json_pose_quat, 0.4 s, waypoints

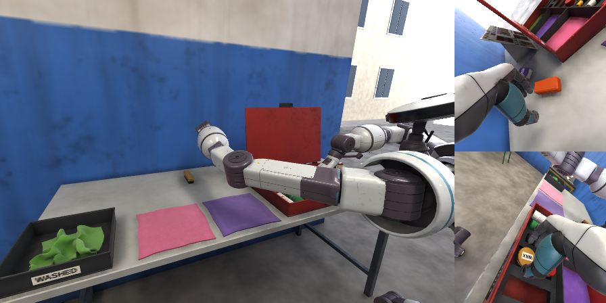R 490 13 890, 0 -5 -100, 4 100 -5, 62, tips 21 17 153, 30 99 155, 6 100 155. L 952 371 922, 24 0 -97, 1 100 0, 50, tips 21 -23 153, 30 -93 155, 6 -93 155. Base. Camera -202 868 1361, 87 -40 -28, -41 -91 2
{"right": {"position": [0.490, 0.013, 0.890], "rotation": [0.001, 0.018, 1.000, -0.023], "gripper": 0.062, "thumb": [0.021, 0.017, 0.153], "index": [0.030, 0.099, 0.155], "middle": [0.006, 0.100, 0.155]}, "left": {"position": [0.952, 0.371, 0.922], "rotation": [0.122, 0.005, 0.993, 0.001], "gripper": 0.050, "thumb": [0.021, -0.023, 0.153], "index": [0.030, -0.093, 0.155], "middle": [0.006, -0.093, 0.155]}, "base": [0.000, 0.000, 0.000]}

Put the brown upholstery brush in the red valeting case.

{"right": {"position": [0.503, -0.040, 0.948], "rotation": [0.000, 0.018, 1.000, -0.020], "middle": [0.006, 0.099, 0.155]}, "left": {"position": [0.952, 0.371, 0.923], "rotation": [0.117, 0.003, 0.993, -0.001], "thumb": [0.022, -0.023, 0.153]}}
